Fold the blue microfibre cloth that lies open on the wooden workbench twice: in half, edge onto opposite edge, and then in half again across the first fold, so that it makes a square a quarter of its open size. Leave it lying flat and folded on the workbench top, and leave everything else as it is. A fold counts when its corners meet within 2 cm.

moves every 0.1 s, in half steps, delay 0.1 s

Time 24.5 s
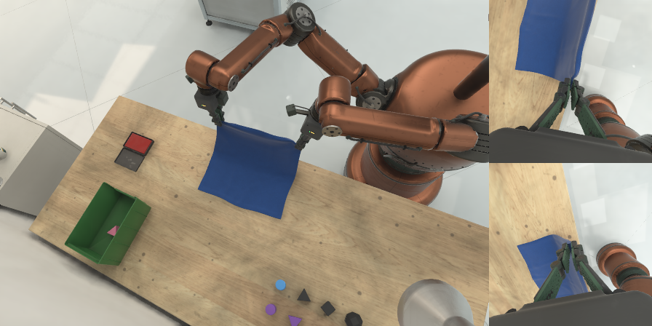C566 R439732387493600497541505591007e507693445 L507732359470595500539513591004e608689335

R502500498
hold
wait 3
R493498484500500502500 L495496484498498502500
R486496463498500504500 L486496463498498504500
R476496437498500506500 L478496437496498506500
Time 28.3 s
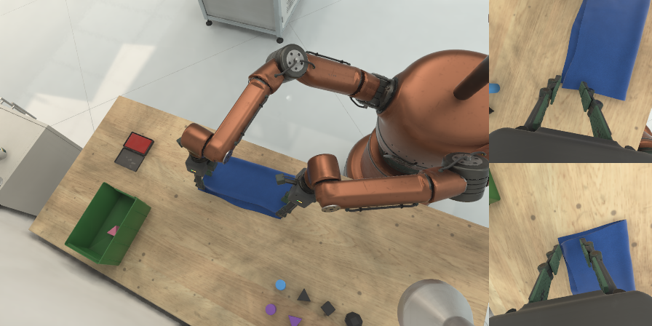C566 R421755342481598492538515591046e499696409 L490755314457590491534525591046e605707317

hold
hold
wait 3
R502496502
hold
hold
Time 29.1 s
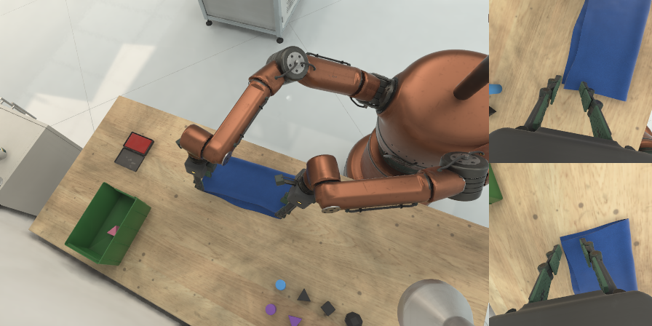C566 R421755341481598492538515591046e499696407 L490754314457590491534525591046e604708317

hold
hold
R502490498500502500500 L506472496
R500480498500508500500 L516444493
R500470496500522498500e499506480 L537414490498504498500
R500468498498536494500e495514474 L559404487498508496500
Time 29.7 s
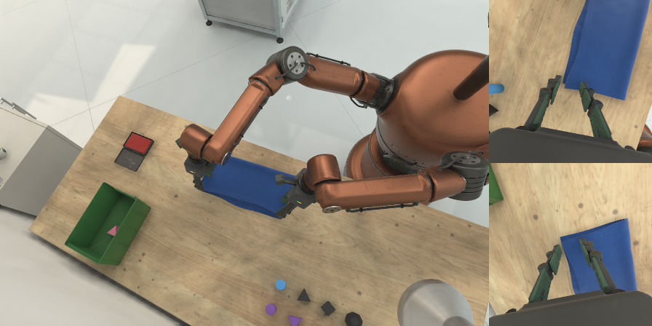C566 R421754341481598492539515591046e500695407 L490751313457590491534525591046e605706318

R502470500498546492500e496514468 L577410486499516490500
R500472502496548492500e496514468 L591418485499522486500
R502470502498548492500 L601430488497526484500
R504470506498548492500 L609438490497528482500e566446468
R505472510498550492500e504508466 L613446490497528482500
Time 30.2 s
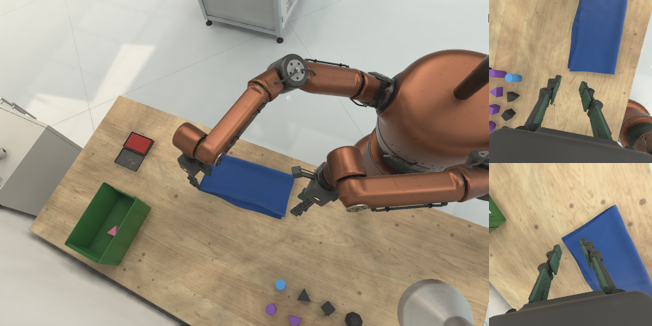C566 R421747341484599496565514575046e499698401 L505733310462592494545524586046e615695312

R505476514498550492500e503510478 L617452489499528482500
R505482522498550492500e499510484 L619458491499528482500
R507488524498550492500e502504492 L619462489499528482500
R509496525498550492500 L619466489497528482500
R509502525498550492500 L621470489497528480500
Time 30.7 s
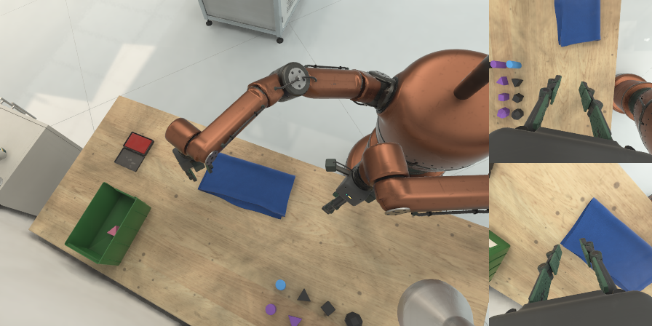C566 R422743344490599499588510546046e499699395 L529723308472596498564520574046e631685304

R509508525498548492500 L623474491497528480500
R509512523498548492500 L623478489497528480500
R507518520498548492500 L623482489497528482500
R505520520498550492500 L623486487497528482500
R505524516498550492500 L623488489499528482500e575488476
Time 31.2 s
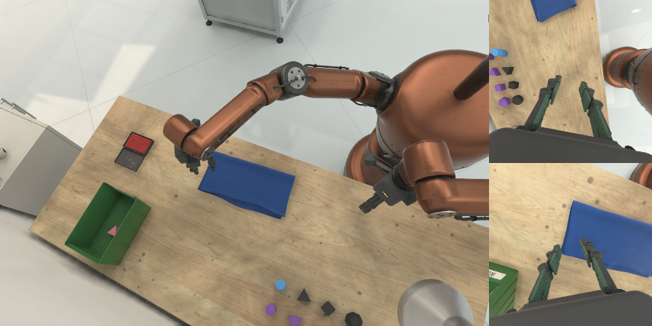C566 R423745349496600501599504512046e499699396 L554717305484599500579513559046e647680297

R503524512496550492500 L621492487499528480500
R503524510496548492500 L613494490499526482500
R502524508496548492500 L601498490499524484500
R502524506498544494500 L581500492499518486500
R500522504498538494500e490514505 L558500493499514488500
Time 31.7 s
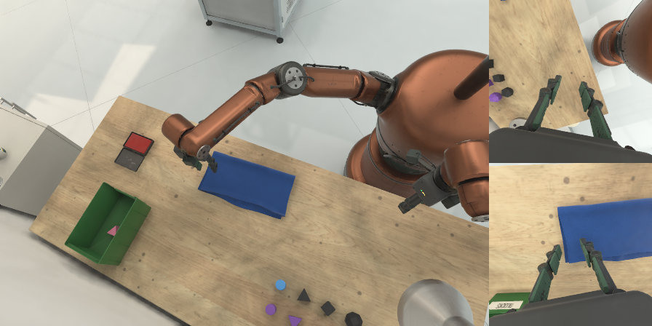C566 R424750352502600499597498476046e497701398 L578715303495600500590505543046e663679292

R500514502500524496500 L536500496
hold
hold
hold
hold
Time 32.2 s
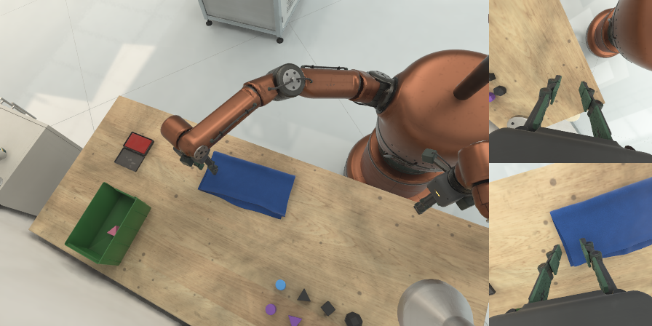C566 R424753352505600499591495459046e496703398 L586715302500600500593500537046e667679291

hold
hold
L500500500
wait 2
R500518502 L500502500
R498536502498498500500
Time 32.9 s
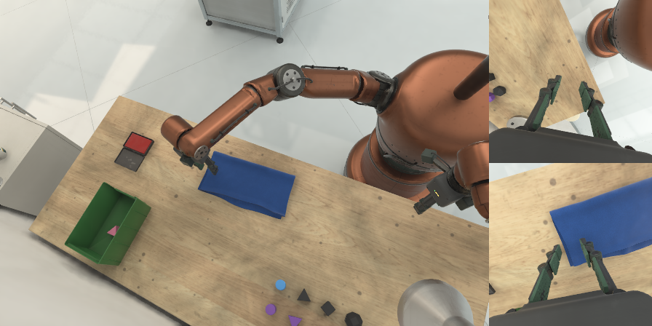C566 R424753352505600498591495460046e496703398 L586715302500600500593500537046e667679291

R498552504498496500500
R498552504498494500490
R506536500
R512518495498498500478
R516512495500500500500
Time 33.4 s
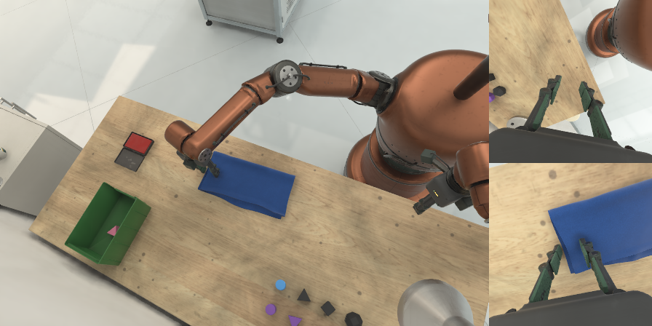C566 R424761352505600498592495462041e495704403 L586716302500600500593500537046e667679291

R514512495500500500490
R514510495502500502490
R516510495502500502490
R512510497502500502490
R506510498500500500493
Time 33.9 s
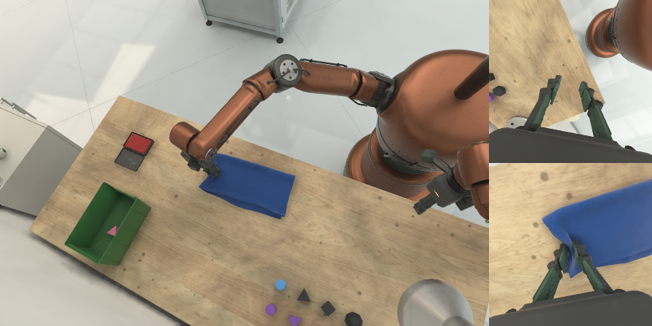C566 R427761351505600497592495462014e495703407 L586716302500600500593500537046e667679291

R502510500500500498494
R502510500500500498494
R502510500500500500495
R502508500
R502496500
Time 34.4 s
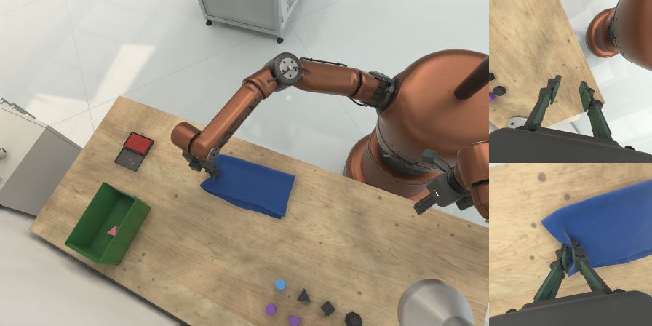C566 R428761350504600497593495463008e495703408 L586716302500600500593500537046e667679291

R504480498
R512456497
R520434493502500500500
R533416490 L502498502
R543410484
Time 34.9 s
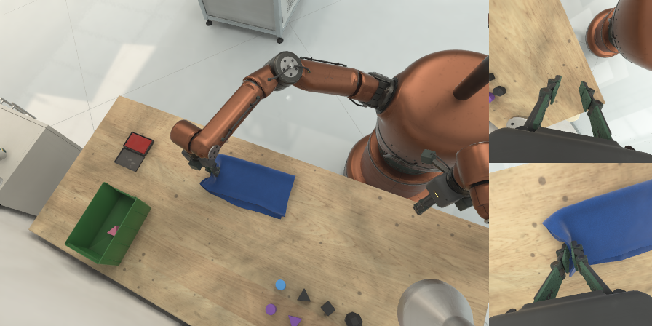C566 R429756350504600497593495462007e496701408 L586716302500600500593500537046e667679291

R557414479502500502500
R568420474
R580434470
R584448469
R580466468
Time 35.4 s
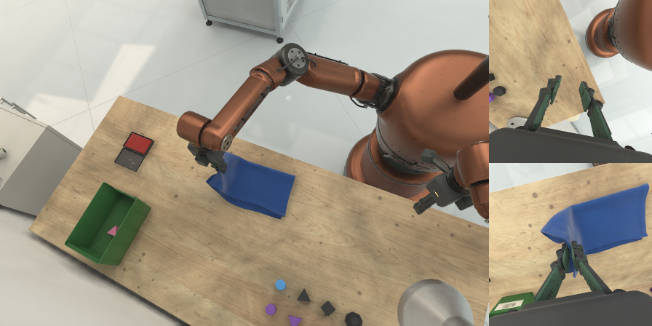C566 R441738345503600498593497462007e500694408 L586716302500600500593500537046e667679291

R568480474500500500500
R545490482
hold
hold
hold
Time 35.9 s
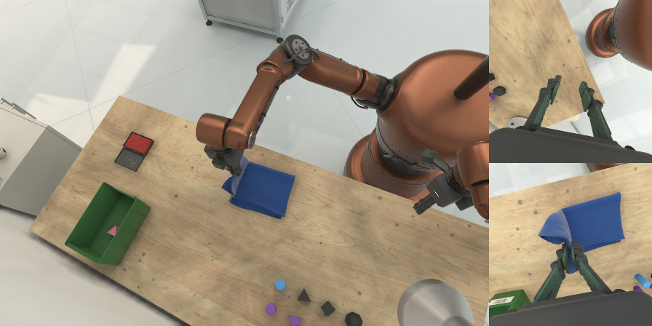C566 R453734340502600498593498462007e502691412 L586716302500600500593500537046e667679291

hold
hold
hold
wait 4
R516500495
R533502488502502500500e508490504
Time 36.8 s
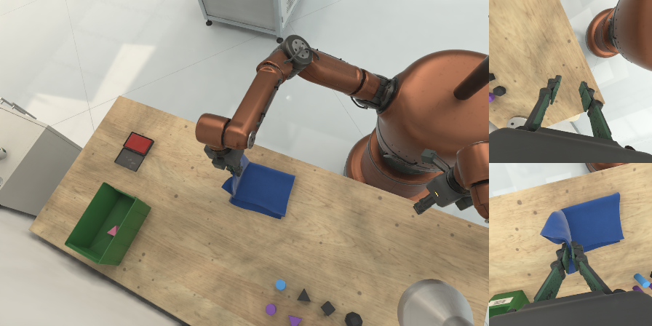C566 R453734340503600498593497462007e502691411 L586716302500600500593500537046e667679291

R557506479e511486511
R572510472502500502500
R582520469
R584532467502500502500
R580546468
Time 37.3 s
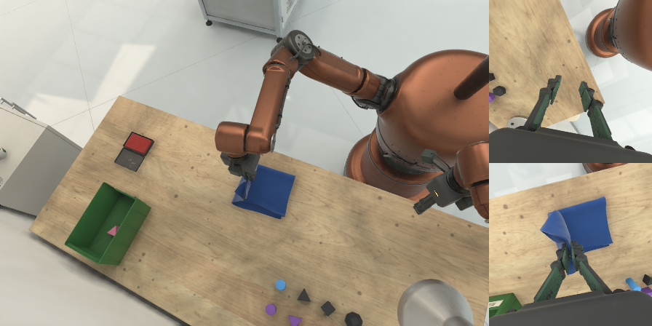C566 R466736335501600499593499462007e504689413 L586716302500600500593500537046e667679291

R572558472
R557564477500500500500
R541564484
R527556491
R516542495
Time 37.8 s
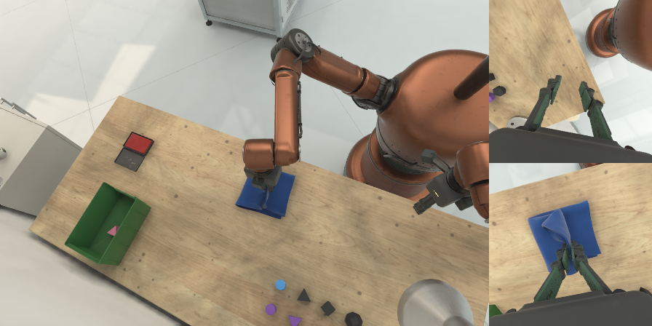C566 R479749330500600501592500462007e504689415 L586716302500600500593500537046e667679291

R508526498
hold
hold
hold
hold
R512500497
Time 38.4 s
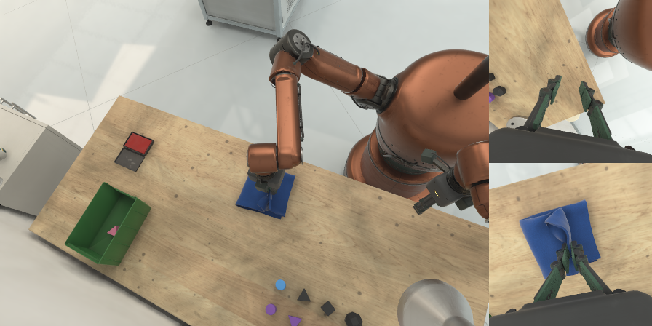C566 R480753329501600500592499462007e503690415 L586716302500600500593500537046e667679291

R525502491
R535502486
R535502486
R525502491
hold
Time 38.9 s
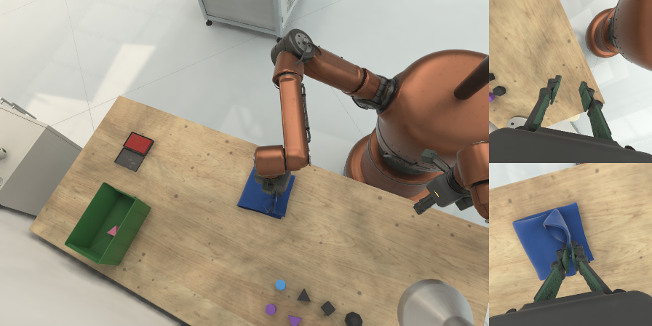C566 R485754327501600500593500462007e504689414 L586716302500600500593500537046e667679291

hold
R502498500
hold
R500498500500500500509
hold
hold
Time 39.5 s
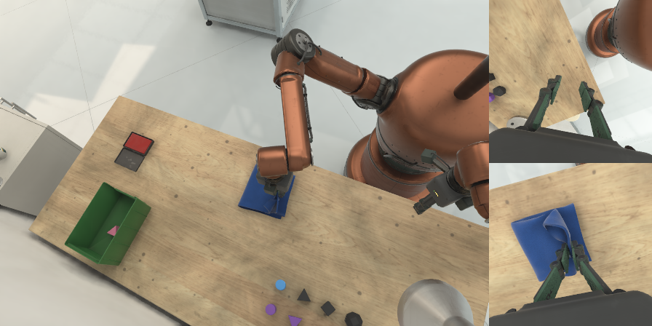C566 R486754327501600500593499462011e504688414 L586716302500600500593500537046e667679291

hold
R504498500500500502516
R510496497
R520492493500500500529e500502496
R527490489e498504494
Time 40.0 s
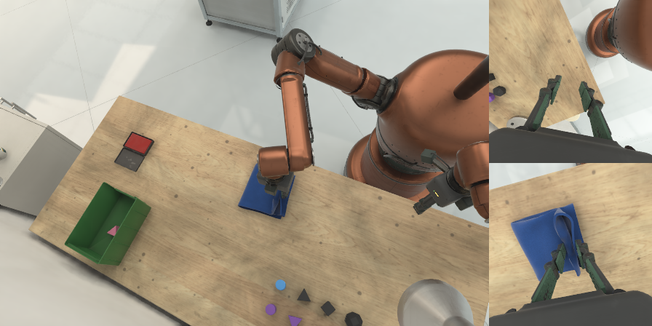C566 R487754327500600500593500462031e505688414 L586716302500600500593500537046e667679291

R529490490e496506494
R520492493e498502496
Re498500498
hold
hold
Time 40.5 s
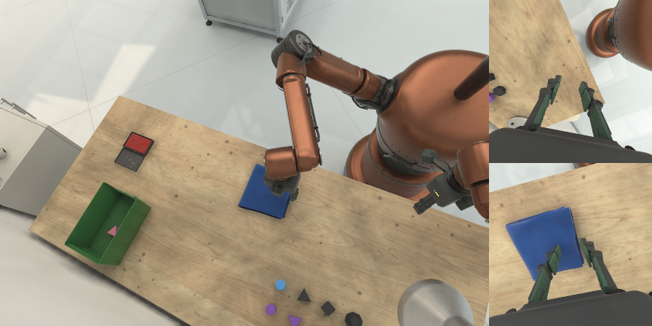C566 R491752325500600500593500462048e504689413 L586716302500600500593500537046e667679291

R500500500
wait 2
R504478502
R508454508500500500503
R510424529
R511410553500500502504
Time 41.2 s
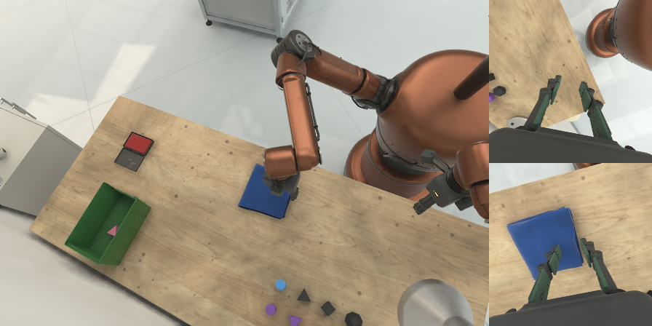C566 R491750325501600500593499462049e505688413 L586716302500600500593500537046e667679291

R510410579500502502500
R508416599
R508428615502502500500
R505438618502502500504
R504454602
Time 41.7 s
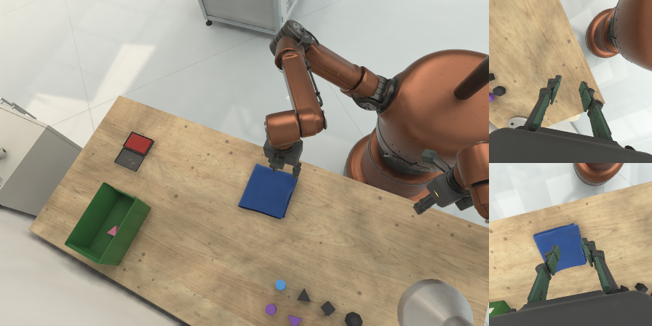C566 R493732341499600499592500461053e503691427 L586716302500600500593500537046e667679291

R502468578
R503478558e494520530
R501482552504502500500e510500535
R503482554e526484544
R503480562502502500503e535478552
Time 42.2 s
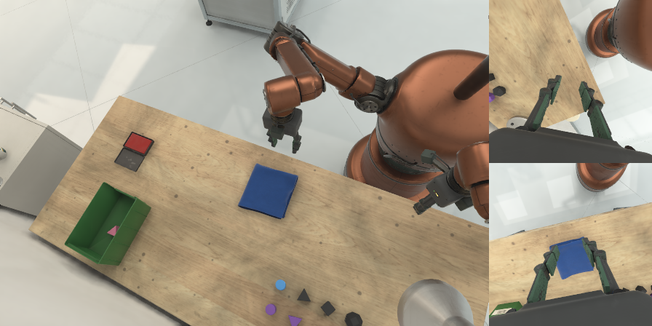C566 R494725358499600499592500461057e498700437 L586716302500600500593500537046e667679291

R502478568e543476560
R500480570e547478563
R500482566e545480557
R501486552502502500500e536486542
R500492530e521492523
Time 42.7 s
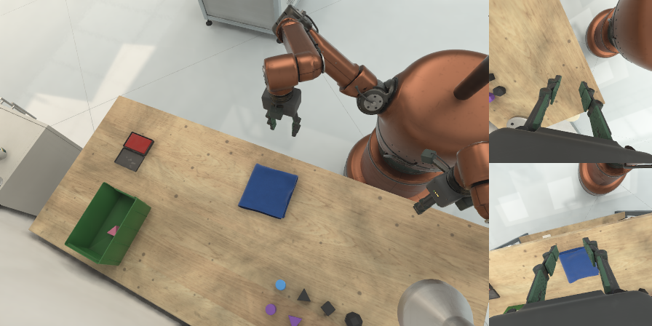C566 R494721371499600499592500460060e506697449 L586716302500600500593500537046e667679291

hold
hold
hold
hold
hold
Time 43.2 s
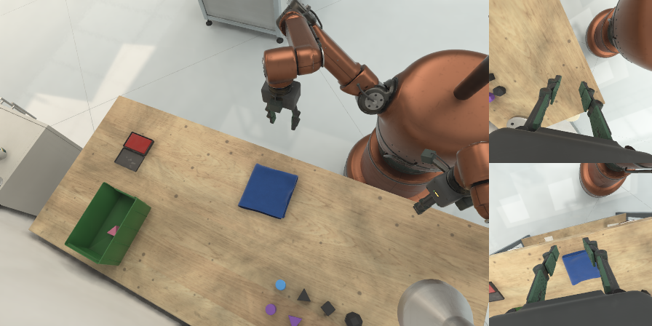C566 R494720375499600500591500459060e509696452 L586716302500600500593500537046e667679291

hold
hold
R502500502
hold
hold
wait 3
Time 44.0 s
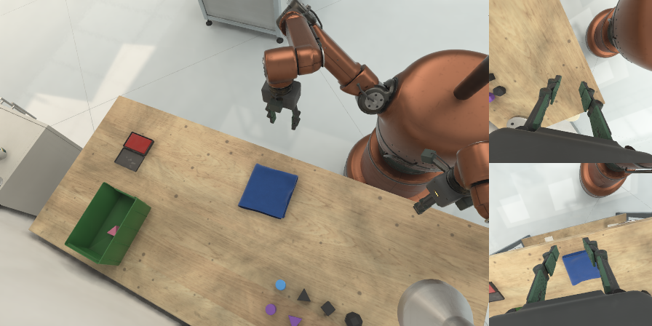C566 R494720375499600500591501459060e509696452 L586716302500600500593500537046e667679291

hold
hold
hold
hold
hold
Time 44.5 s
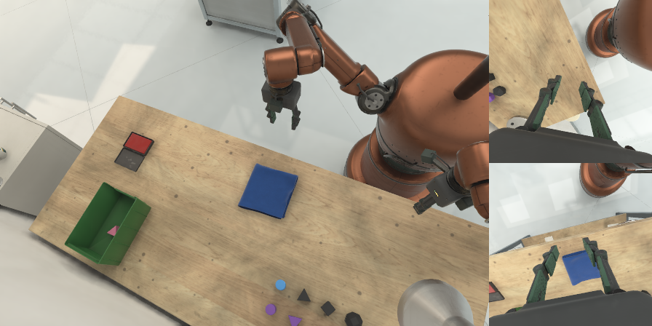C566 R494720375499600500591501459060e509696452 L586716302500600500593500537046e667679291

done
